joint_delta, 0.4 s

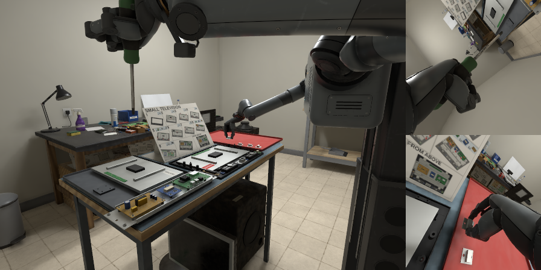R joints -7 81 -21 104 33 -44 71, 513 -529 60, 3 0 -100, 86 -51 3, 9, tips 17 28 124, 25 63 125, 6 45 63, -14 43 56. L joints 119 144 -121 116 -43 21 39, 514 492 454, 88 45 -12, -44 89 13, 0, tips 23 -35 94, 25 -44 66, 6 -38 66, -13 -38 60. Torso joints 730. Base. Camera 195 796 370, 34 -91 -22, -94 -35 -1

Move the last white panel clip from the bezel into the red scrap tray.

R494482491453495542480491t501510497i499490497m500500500r500499500 L498500502500500500502500t500499500i500499498m500501494r500500500 B500500500
